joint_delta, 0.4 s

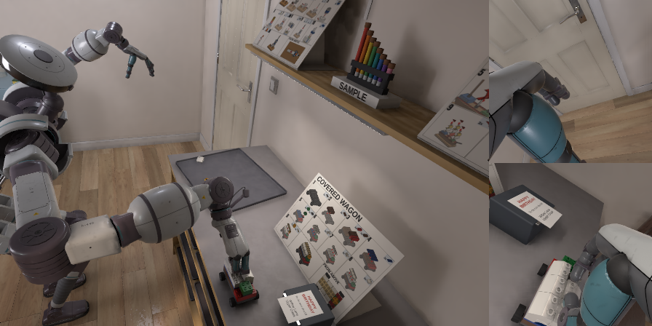R joints 150 89 -110 98 53 -98 102, 611 -774 101, 7 -2 -100, -9 -100 2, 9, tips 25 37 133, 26 79 135, 9 54 89. L joints 136 85 -64 118 83 -94 40, 600 481 329, 0 0 -100, -98 -18 0, 119, tips 21 14 152, 30 -130 154, 6 -130 154. Torso joints 280. Camera 269 -1279 866, 46 71 -53, 87 -47 11

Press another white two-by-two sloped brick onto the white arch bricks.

R500494504497497487492494t500504500i500496500m500500503
